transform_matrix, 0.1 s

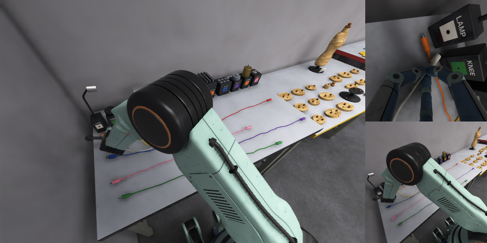R 568 348 20, 73 20 -66, 55 -75 38, 3, tips 0 -9 147, 7 4 147, -9 6 148. Base. Camera 54 181 593, 62 -24 -75, -37 -93 0
matrix: 0.415 0.548 0.726 0.568 0.635 -0.746 0.201 0.348 0.652 0.378 -0.658 0.020; gripper: 0.003; thumb: 0.000 -0.009 0.147; index: 0.007 0.004 0.147; middle: -0.009 0.006 0.148
base: 0.000 0.000 0.000

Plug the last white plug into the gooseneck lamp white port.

matrix: 0.404 0.561 0.723 0.563 0.642 -0.737 0.213 0.347 0.652 0.378 -0.658 0.021; gripper: 0.000; thumb: 0.000 -0.008 0.147; index: 0.007 0.004 0.146; middle: -0.007 0.004 0.147
